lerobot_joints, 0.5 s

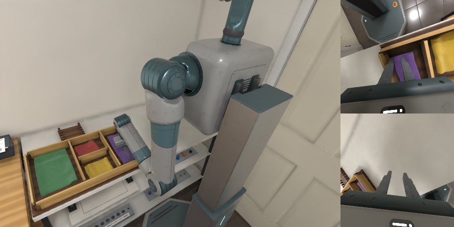R joints 83 36 -136 130 21 -53 -6, 435 -145 128, 29 24 -93, -71 -59 -38, 40. L joints -10 -2 2 118 9 -111 -10, 350 191 28, -4 -19 -98, 19 96 -19, 27. Torso joints 929. Base. Camera -319 550 855, 62 -56 -56, -60 -79 12
{"right_j1.pos": 82.6, "right_j2.pos": 36.3, "right_j3.pos": -136.4, "right_j4.pos": 129.8, "right_j5.pos": 21.4, "right_j6.pos": -53.0, "right_j7.pos": -5.8, "right_grip.pos": 31, "left_j1.pos": -9.7, "left_j2.pos": -2.2, "left_j3.pos": 2.0, "left_j4.pos": 118.4, "left_j5.pos": 9.5, "left_j6.pos": -111.2, "left_j7.pos": -10.1, "left_grip.pos": 21, "t1.pos": 928.8, "forward.pos": 0.0, "left.pos": 0.0, "turn_left.pos": 0.0}

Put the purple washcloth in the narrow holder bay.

{"right_j1.pos": 82.6, "right_j2.pos": 36.2, "right_j3.pos": -136.4, "right_j4.pos": 129.8, "right_j5.pos": 21.5, "right_j6.pos": -53.0, "right_j7.pos": -5.8, "right_grip.pos": 31, "left_j1.pos": -9.7, "left_j2.pos": -1.9, "left_j3.pos": 2.6, "left_j4.pos": 117.9, "left_j5.pos": 10.7, "left_j6.pos": -111.0, "left_j7.pos": -10.9, "left_grip.pos": 16, "t1.pos": 928.8, "forward.pos": 0.0, "left.pos": 0.0, "turn_left.pos": 0.0}
